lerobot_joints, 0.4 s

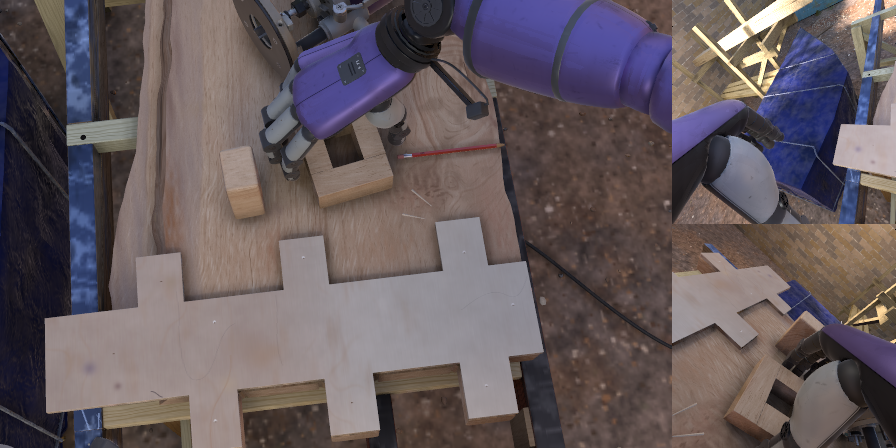R joints -60 123 38 68 154 -51 -75, 834 -646 142, 0 0 -100, 57 82 0, 146, tips 26 -5 217, 37 167 219, 7 168 219, -22 169 213, -49 170 186. L joints 72 0 -42 90 21 -111 46, 847 -2 329, 0 0 -100, -100 0 0, 168, tips 26 18 216, 37 -182 218, 7 -183 219, -22 -184 213, -49 -181 180. Torso joints 403. Camera 436 -169 1505, 23 -26 -94, -78 -62 -2
{"right_j1.pos": -60.3, "right_j2.pos": 123.4, "right_j3.pos": 38.4, "right_j4.pos": 68.5, "right_j5.pos": 154.3, "right_j6.pos": -51.4, "right_j7.pos": -74.8, "right_grip.pos": 87, "right_thumb_x.pos": 26.3, "right_thumb_y.pos": -4.6, "right_thumb_z.pos": 217.5, "right_index_x.pos": 36.6, "right_index_y.pos": 167.4, "right_index_z.pos": 218.8, "right_middle_x.pos": 7.1, "right_middle_y.pos": 168.2, "right_middle_z.pos": 219.1, "right_ring_x.pos": -21.6, "right_ring_y.pos": 169.4, "right_ring_z.pos": 212.5, "right_little_x.pos": -48.7, "right_little_y.pos": 170.2, "right_little_z.pos": 185.6, "left_j1.pos": 71.8, "left_j2.pos": 0.4, "left_j3.pos": -42.1, "left_j4.pos": 89.9, "left_j5.pos": 21.4, "left_j6.pos": -111.4, "left_j7.pos": 46.1, "left_grip.pos": 100, "left_thumb_x.pos": 26.3, "left_thumb_y.pos": 18.5, "left_thumb_z.pos": 216.2, "left_index_x.pos": 36.9, "left_index_y.pos": -182.3, "left_index_z.pos": 218.3, "left_middle_x.pos": 6.9, "left_middle_y.pos": -182.9, "left_middle_z.pos": 219.3, "left_ring_x.pos": -21.9, "left_ring_y.pos": -183.9, "left_ring_z.pos": 212.8, "left_little_x.pos": -49.1, "left_little_y.pos": -180.8, "left_little_z.pos": 180.0, "t1.pos": 403.2}

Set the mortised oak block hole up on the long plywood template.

{"right_j1.pos": -60.3, "right_j2.pos": 123.4, "right_j3.pos": 38.5, "right_j4.pos": 68.4, "right_j5.pos": 154.3, "right_j6.pos": -51.5, "right_j7.pos": -74.8, "right_grip.pos": 76, "right_thumb_x.pos": 26.4, "right_thumb_y.pos": 5.3, "right_thumb_z.pos": 217.5, "right_index_x.pos": 36.5, "right_index_y.pos": 154.3, "right_index_z.pos": 218.8, "right_middle_x.pos": 7.2, "right_middle_y.pos": 159.4, "right_middle_z.pos": 219.1, "right_ring_x.pos": -21.5, "right_ring_y.pos": 158.6, "right_ring_z.pos": 212.5, "right_little_x.pos": -48.7, "right_little_y.pos": 166.8, "right_little_z.pos": 187.3, "left_j1.pos": 71.8, "left_j2.pos": 0.4, "left_j3.pos": -42.1, "left_j4.pos": 89.9, "left_j5.pos": 21.4, "left_j6.pos": -111.4, "left_j7.pos": 46.1, "left_grip.pos": 100, "left_thumb_x.pos": 26.3, "left_thumb_y.pos": 18.5, "left_thumb_z.pos": 216.2, "left_index_x.pos": 36.9, "left_index_y.pos": -182.3, "left_index_z.pos": 218.3, "left_middle_x.pos": 6.9, "left_middle_y.pos": -182.9, "left_middle_z.pos": 219.3, "left_ring_x.pos": -21.9, "left_ring_y.pos": -183.9, "left_ring_z.pos": 212.8, "left_little_x.pos": -49.1, "left_little_y.pos": -180.8, "left_little_z.pos": 180.0, "t1.pos": 403.2}
